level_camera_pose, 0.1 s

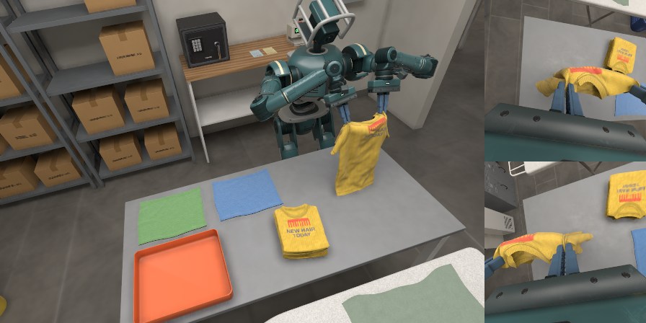R 352 656 912, 27 88 -40, -94 14 -32, 4. L 507 654 958, -2 88 -47, -99 -8 -12, 5. Base. Camera 1818, -6 68 73, 100 9 0
R588664478527588460406514468004 L627664490498588453401492488005 B500500500

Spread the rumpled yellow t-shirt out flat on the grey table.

R589660478527587458406514468006 L628660490500587451401492486007
